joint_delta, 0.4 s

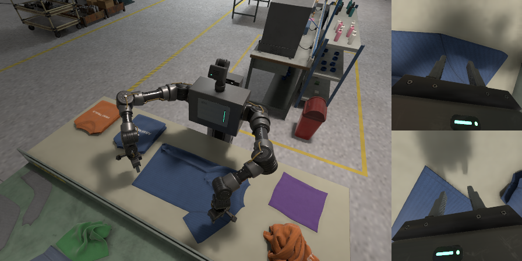R joints 103 37 -120 91 -68 9 -2, 558 -331 884, 0 0 -100, -58 -82 0, 50. L joints 101 22 -123 74 -65 17 25, 620 258 882, 0 0 -100, 88 -47 0, 50. Torso joints 710. Base. Camera 1073 334 2016, -63 -30 -72, -45 89 2

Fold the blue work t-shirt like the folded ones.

R501501502501497500500500 L501501503501496499499500 T488 B500500500
